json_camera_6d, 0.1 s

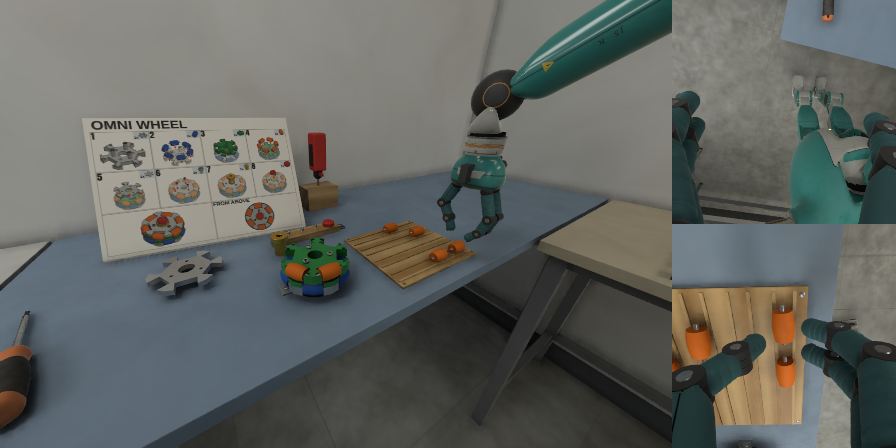R 258 9 458, 0 90 43, 53 37 -77, 28, tips 0 -23 145, 12 22 147, -12 22 147. L -346 -143 -127, 0 90 43, 77 -28 58, 126, tips 0 75 145, 12 -74 147, -12 -74 147. Base. Head -40 26. Camera 269, 0 -90 -43
{"right": {"position": [0.258, 0.009, 0.458], "rotation": [0.848, -0.231, 0.477, 0.530, 0.365, -0.765], "gripper": 0.028, "thumb": [0.000, -0.023, 0.145], "index": [0.012, 0.022, 0.147], "middle": [-0.012, 0.022, 0.147]}, "left": {"position": [-0.346, -0.143, -0.127], "rotation": [-0.644, -0.332, 0.689, 0.765, -0.279, 0.580], "gripper": 0.126, "thumb": [0.000, 0.075, 0.145], "index": [0.012, -0.074, 0.147], "middle": [-0.012, -0.074, 0.147]}, "base": [0.000, 0.000, 0.000], "head": [-0.699, 0.448]}

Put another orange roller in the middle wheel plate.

{"right": {"position": [0.257, 0.028, 0.467], "rotation": [0.847, -0.232, 0.478, 0.531, 0.363, -0.765], "gripper": 0.028, "thumb": [0.000, -0.023, 0.146], "index": [0.012, 0.022, 0.147], "middle": [-0.012, 0.022, 0.147]}, "left": {"position": [-0.346, -0.143, -0.127], "rotation": [-0.644, -0.331, 0.690, 0.765, -0.279, 0.580], "gripper": 0.126, "thumb": [0.000, 0.075, 0.145], "index": [0.012, -0.074, 0.147], "middle": [-0.012, -0.074, 0.147]}, "base": [0.000, 0.000, 0.000], "head": [-0.698, 0.448]}
